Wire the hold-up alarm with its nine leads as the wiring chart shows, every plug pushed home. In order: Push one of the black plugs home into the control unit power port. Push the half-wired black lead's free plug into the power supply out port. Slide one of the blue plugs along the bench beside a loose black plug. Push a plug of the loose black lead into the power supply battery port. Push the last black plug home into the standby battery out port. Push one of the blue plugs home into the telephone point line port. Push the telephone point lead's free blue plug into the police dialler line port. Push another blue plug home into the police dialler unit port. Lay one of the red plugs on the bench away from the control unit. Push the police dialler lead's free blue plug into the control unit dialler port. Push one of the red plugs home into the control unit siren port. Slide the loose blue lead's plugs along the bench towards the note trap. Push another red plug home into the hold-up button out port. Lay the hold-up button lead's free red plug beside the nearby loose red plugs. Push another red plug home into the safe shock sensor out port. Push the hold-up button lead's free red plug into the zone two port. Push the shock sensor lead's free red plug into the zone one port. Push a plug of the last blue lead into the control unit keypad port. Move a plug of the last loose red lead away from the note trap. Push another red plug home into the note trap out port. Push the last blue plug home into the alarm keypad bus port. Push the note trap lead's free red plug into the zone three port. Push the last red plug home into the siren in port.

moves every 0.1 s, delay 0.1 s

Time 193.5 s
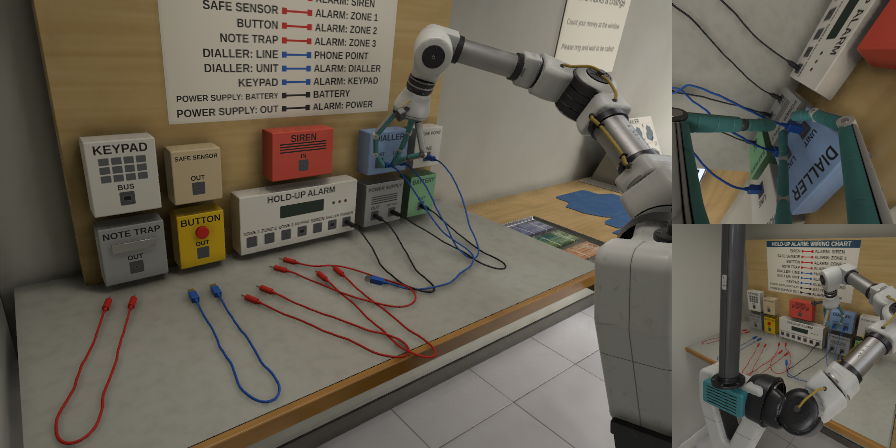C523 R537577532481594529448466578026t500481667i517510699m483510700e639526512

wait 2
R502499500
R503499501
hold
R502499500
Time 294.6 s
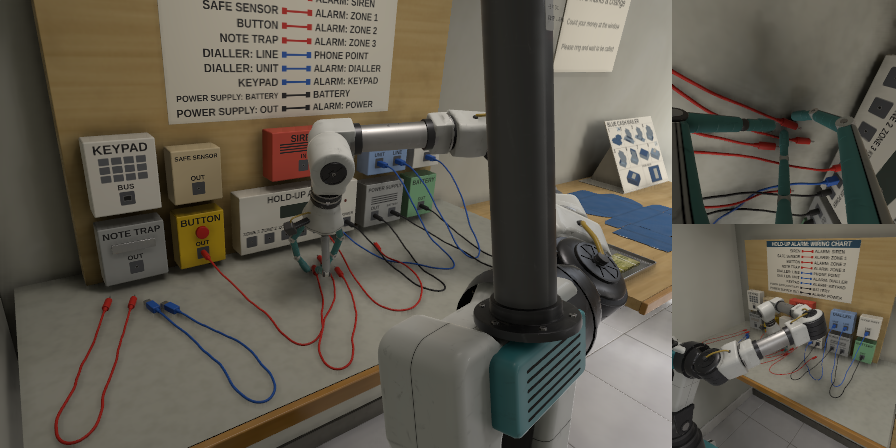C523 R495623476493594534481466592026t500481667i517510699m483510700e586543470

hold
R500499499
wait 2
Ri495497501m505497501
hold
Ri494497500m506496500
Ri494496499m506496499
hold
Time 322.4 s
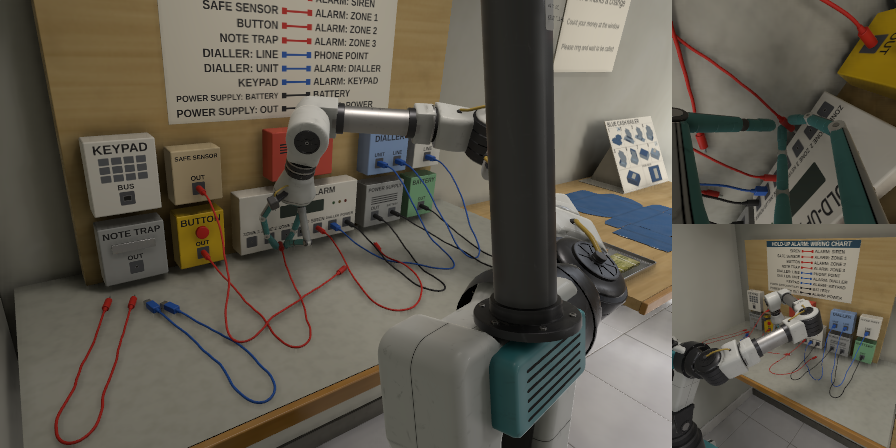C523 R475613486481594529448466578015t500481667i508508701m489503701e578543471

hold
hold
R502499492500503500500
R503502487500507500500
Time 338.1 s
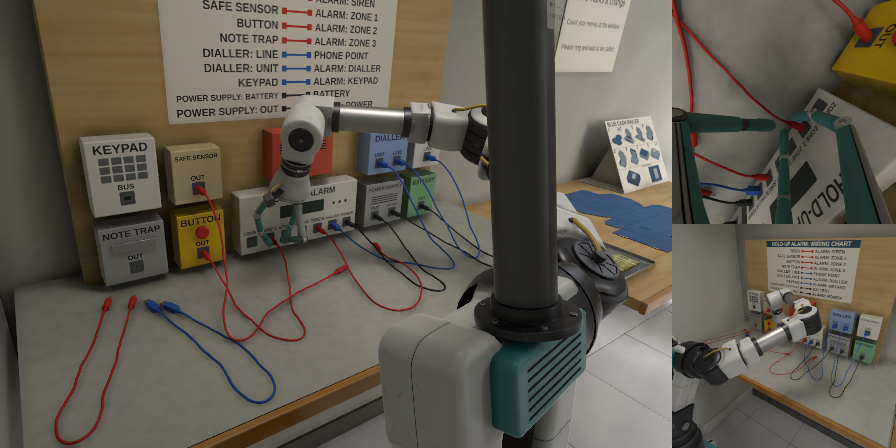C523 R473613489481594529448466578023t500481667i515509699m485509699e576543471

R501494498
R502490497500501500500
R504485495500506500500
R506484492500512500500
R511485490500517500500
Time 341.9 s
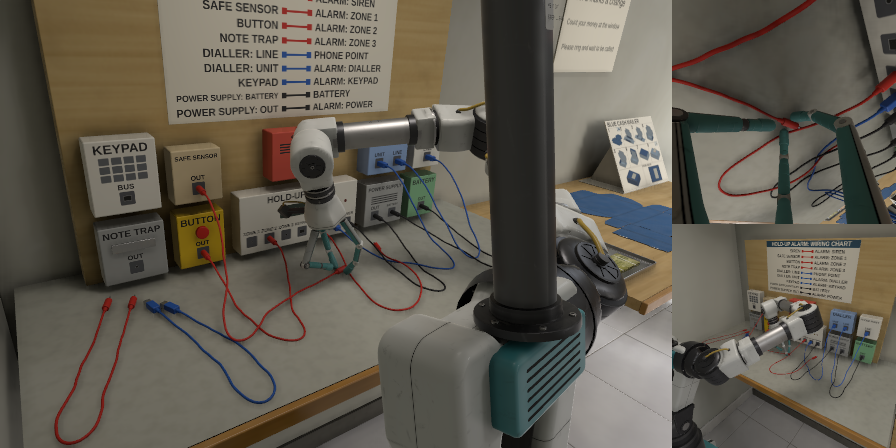C523 R507623478521594527559466573023t500481667i515509699m485509699e578540470

hold
hold
Ri495497501m506497501
hold
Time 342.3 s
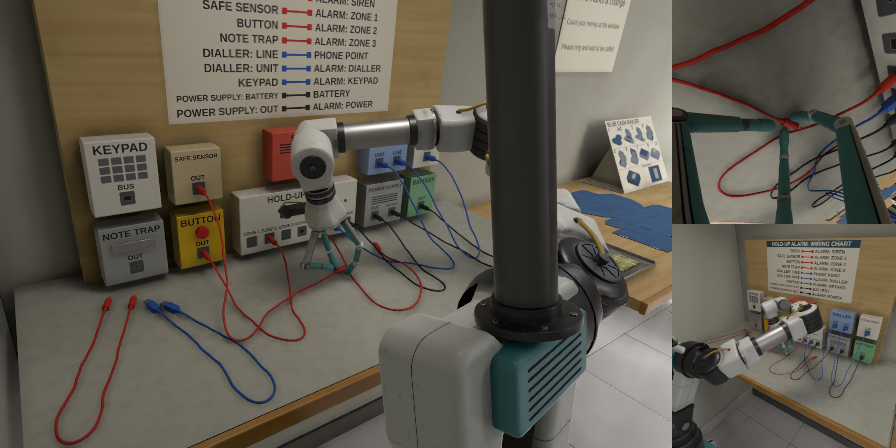C523 R507623478521594526559466573022t500481667i514508699m486508700e579540470

Ri494496500m506496500
Ri493496499m507494499
Ri492495498m508493497
Ri491495498m509493497
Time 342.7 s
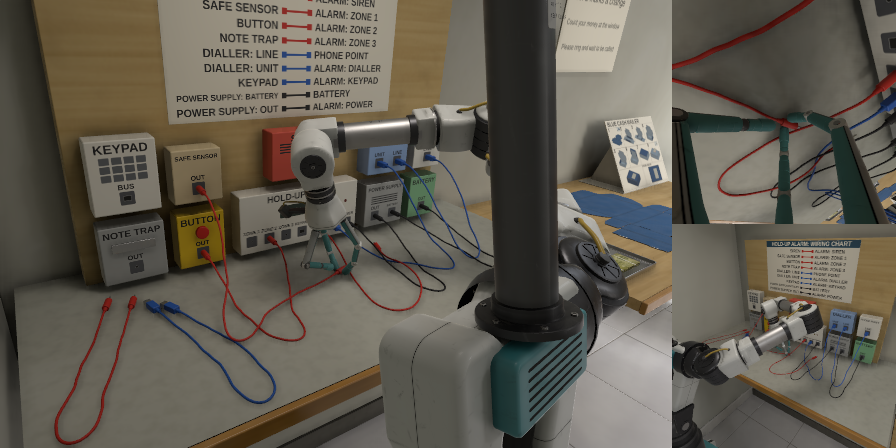C523 R507622478521594527559466573016t500481667i511505700m489506701e579540470

Ri489496497m511493496
Ri488496496m511494496
Ri487498496m512496496
Ri487499496m513497496
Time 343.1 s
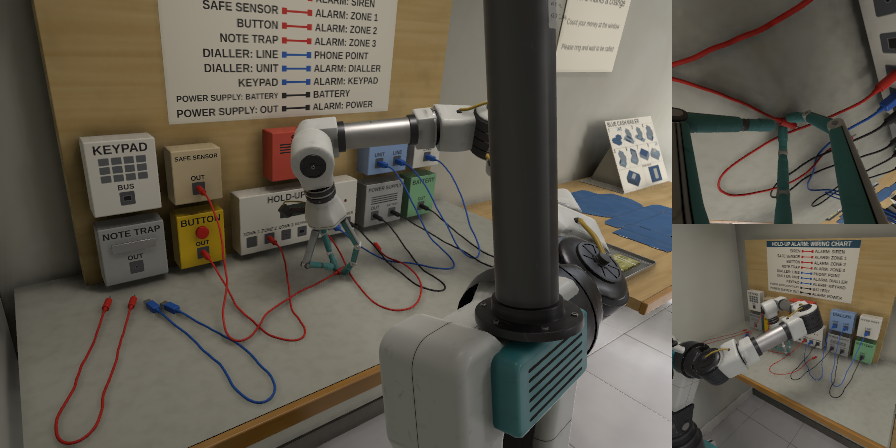C523 R507622478521594527559466573015t500481667i510504700m489504700e579540470

Ri486500496
Ri486501496m513497496
hold
hold
R496500494
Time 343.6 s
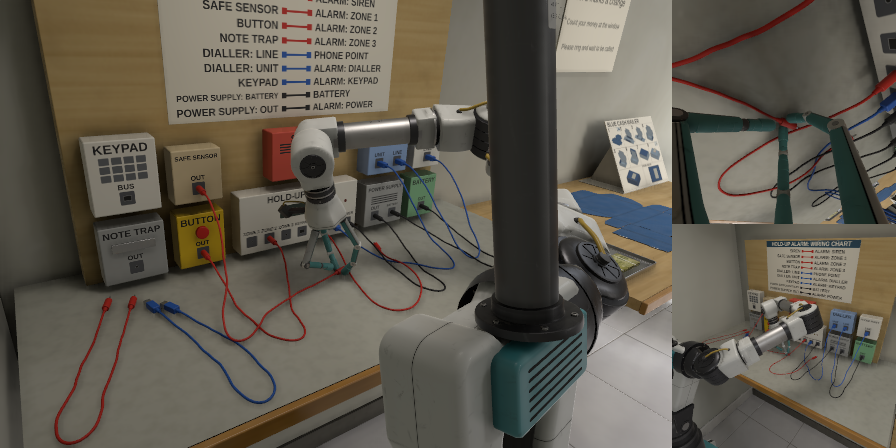C523 R507622478521594527559466573015t500481667i509505700m489505700e579540470

R492499489
R487497483500499500500
R485493479500498500500
R486484479500491500500
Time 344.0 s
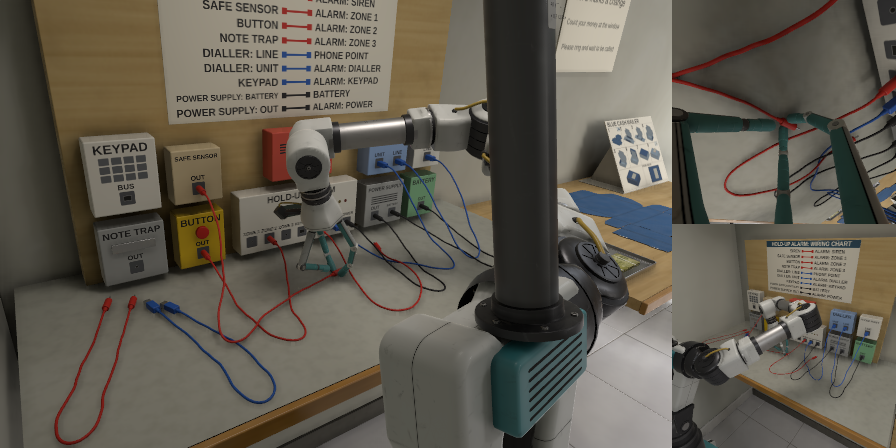C523 R504622474521594527559466573015t500481667i509507701m489504700e575539469

R490475481500484500500
R494468486500479500500
R495465490500476500500
R491468496500476500500e509488495
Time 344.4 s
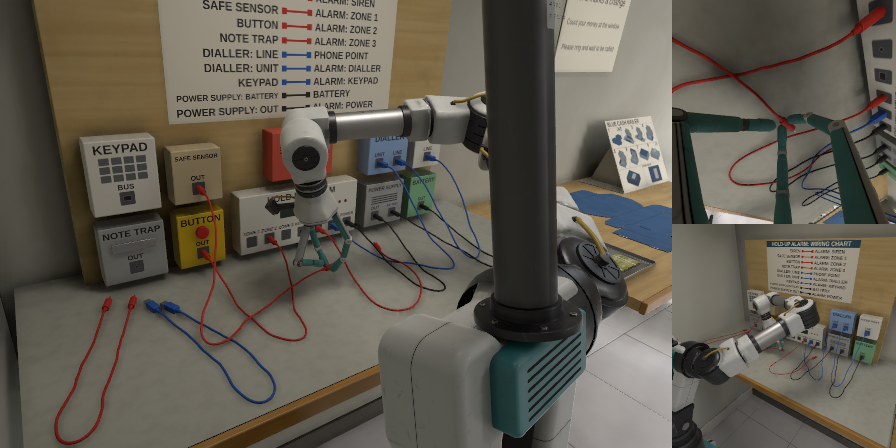C523 R500614470516594530543466583015t500481667i508508701m489503700e575536468

R484472499500475500500
R477482502500475499500
R472490503500475500500
R469496504500475500500
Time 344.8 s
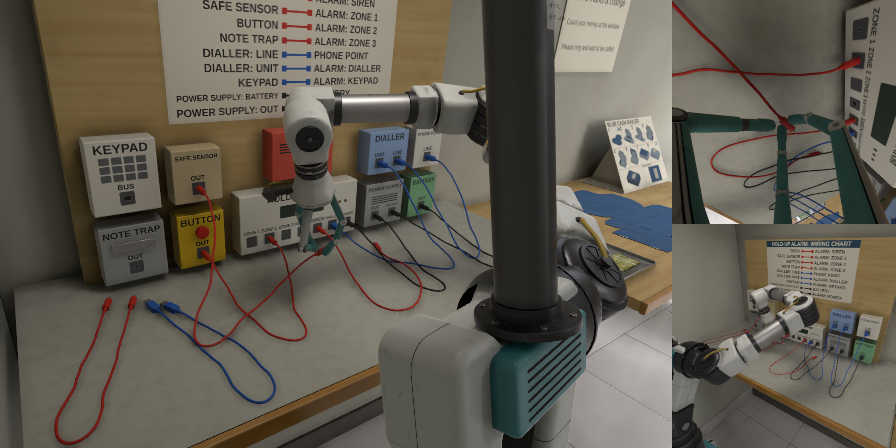C523 R493607471507594533518466592015t500481667i508508701m489502700e575533467

R468497504500475500500
R467498504501475500500
R468498504501475500500
R468500504501475501500
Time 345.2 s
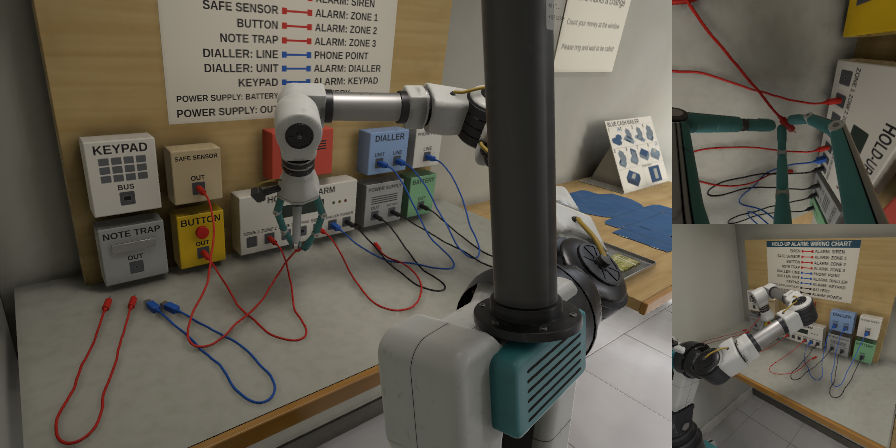C523 R482607473498594534492466594015t500481667i508508701m489502700e571535467

R469500504500475501500
R471500505500475501500
R472501506500475500500e496508503
R477504507500475500500
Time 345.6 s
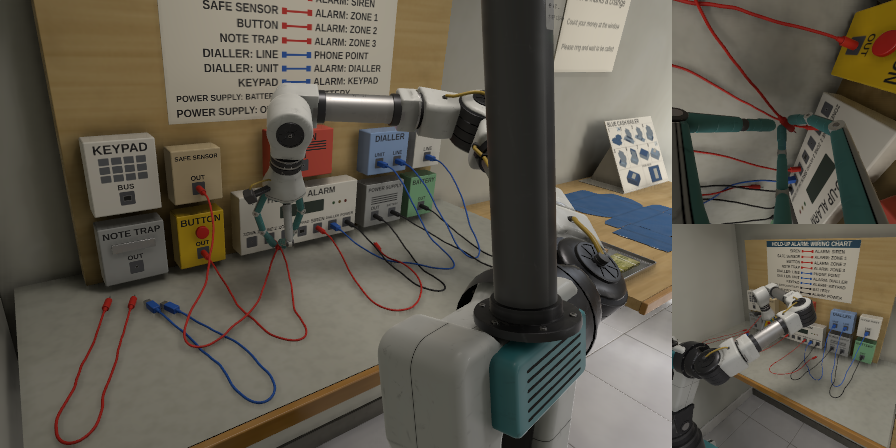C523 R472607475488594532467466588015t500481667i508508701m489502700e568537468

R481507509501477500500
R487510509500483501500
R491511508500490501500
R494510506
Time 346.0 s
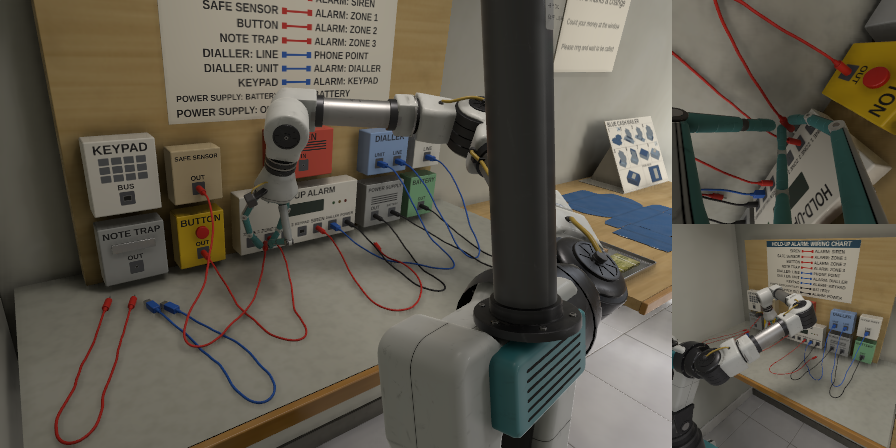C523 R466610478482594529449466579015t500481667i508508701m489502700e568540469

R495509504
R496506503
hold
hold
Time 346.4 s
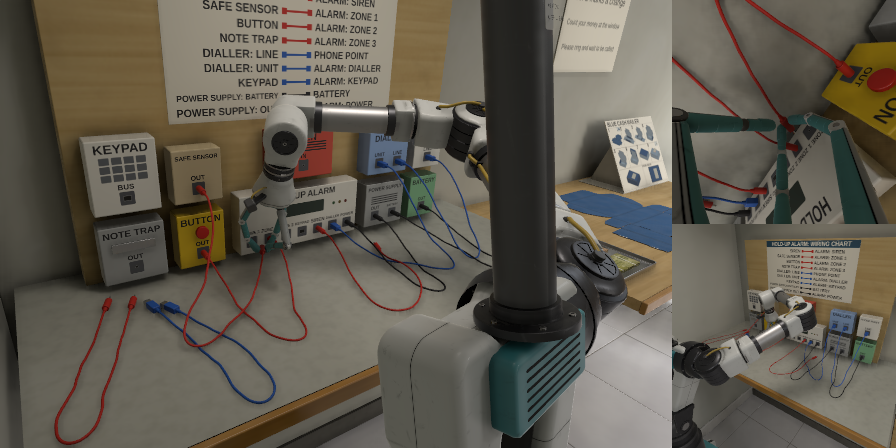C523 R465613480481594528448466578015t500481667i508508701m489502700e568542470

R500499498
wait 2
R514496498501501500500
R528493498501502500500
R545491498500504500500
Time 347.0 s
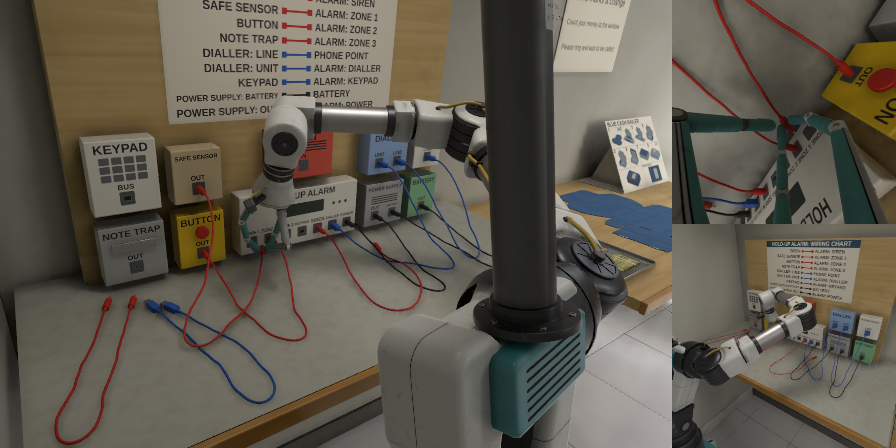C523 R467613480481594529448466579015t500481667i508508701m489502700e571542470

R554491498500507500500
R559494497500509500500
R560496497500509499500e553504498
R561497496500509499500e553506496
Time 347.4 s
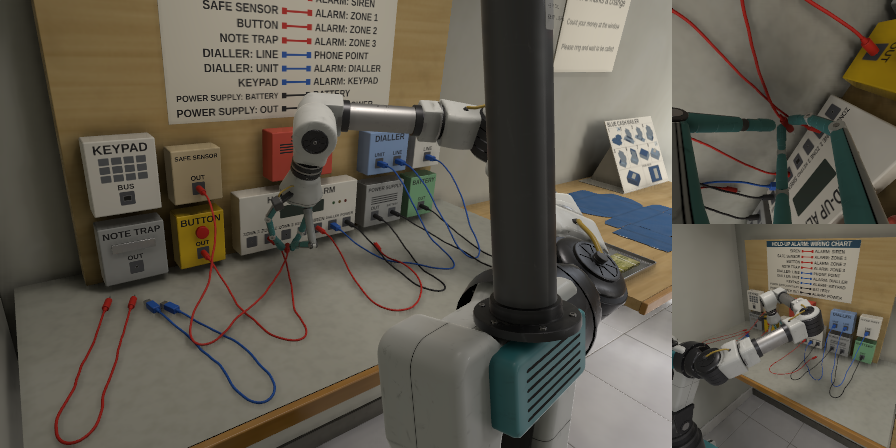C523 R484610479483594531455465582015t500481667i508509701m489501700e587542470

R560498497499510499500e553507494
R556505497499510499500e548512494
R549514497500510499500e540516495
R533525497500508499500
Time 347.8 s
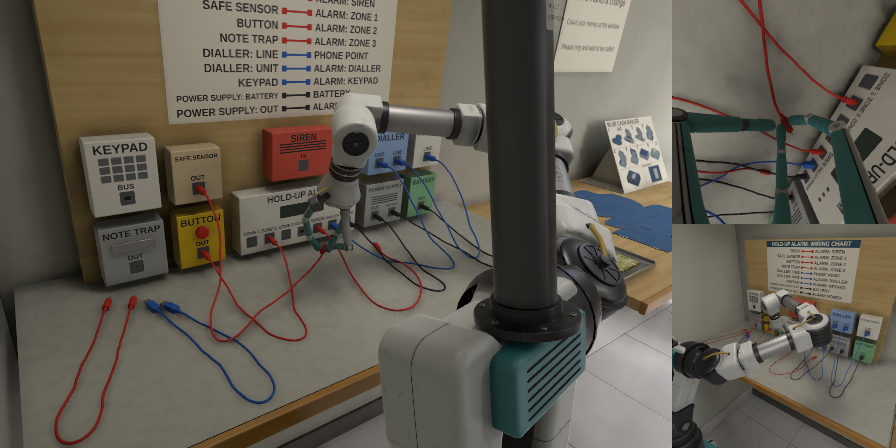C523 R503611478486594532463465586015t500481667i508510701m490501700e603545468

R517530498500507499500
R506528498
R501521498
R500512498
